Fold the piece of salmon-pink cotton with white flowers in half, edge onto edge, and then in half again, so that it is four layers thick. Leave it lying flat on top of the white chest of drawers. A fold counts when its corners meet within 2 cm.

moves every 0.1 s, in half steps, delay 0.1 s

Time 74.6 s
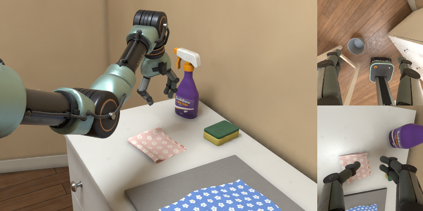C527 R504617506512597523582477552045t500468645i512530646m488530647e468588423 L362646536500600500596500472126t500575645i512426647m488426647e339593460

hold
R506518503
R513540507
R520560511499500501500
R523568514499500501500
R523564514499500501500
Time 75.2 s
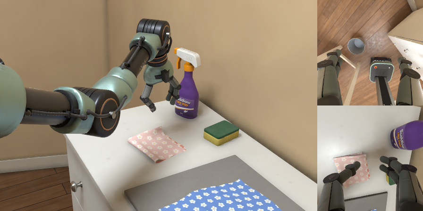C527 R507625508512597522582478552045t500468645i512530646m488530647e468587423 L362646536500600500596500472126t500575645i512426647m488426647e339593460

R519554510
R509540506
R499534501
R494526500
R494520500
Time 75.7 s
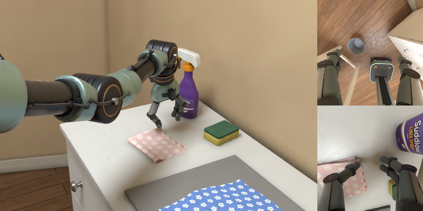C527 R511640511511597521583479552045t500468645i512530646m488530647e469581426 L362646536500600500596500472126t500575645i512426647m488426647e339593460

R496510499
hold
hold
hold
hold
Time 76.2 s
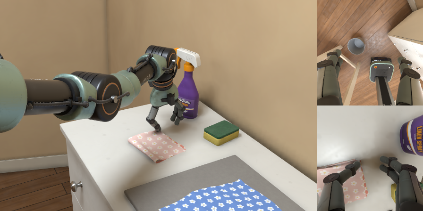C527 R510643512511597522583479552045t500468645i512530646m488530647e469581427 L362646536500600500596500472126t500575645i512426647m488426647e339593460

hold
R499502496
R499506496501500501500
R499506496
R499506496
R499508496t500500501
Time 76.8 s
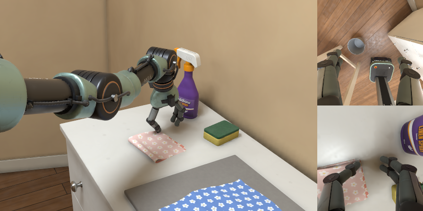C527 R510644512510597522583479552044t500469645i512530646m488530647e469580427 L362646536500600500596500472126t500575645i512426647m488426647e339593460

hold
hold
R500510497t500500501
hold
hold
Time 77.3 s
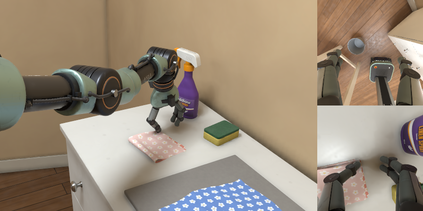C527 R510644512510597522583480552044t500469645i512530646m488530647e469578428 L361646536500600500596500472126t500575645i512426647m488426647e339593460

hold
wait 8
R499502496
R499490496
R499470496
R496450496
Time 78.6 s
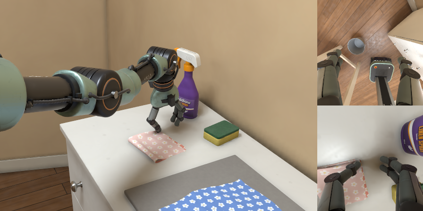C527 R510643512510597522583480552044t500469646i512530646m488530647e469579427 L362646536500600500596500472126t500575645i512426647m488426647e339593460

R489430492
R481414488t500500499
R476412485
R472414486
R474434486
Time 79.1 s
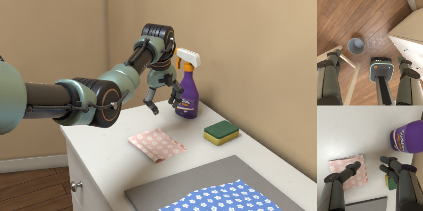C527 R507625510511597523583479552044t500469645i512530646m488530647e469584425 L362646536500600500596500472126t500575645i512426647m488426647e339593460

R480452489
R487476493
hold
hold
R500498497
